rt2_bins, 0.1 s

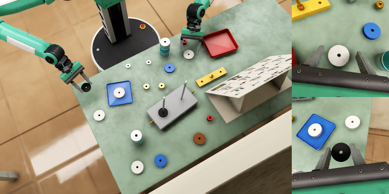R 462 -402 95, 64 21 -74, 31 -95 0, 47. L 543 166 35, 51 -43 -74, -64 -77 0, 80. Base. Camera 1042 -342 1155, -33 15 -93, 51 86 -5

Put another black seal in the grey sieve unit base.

0 133 136 137 128 129 126 169 128 128 128 128 128 128 70 128 128 128
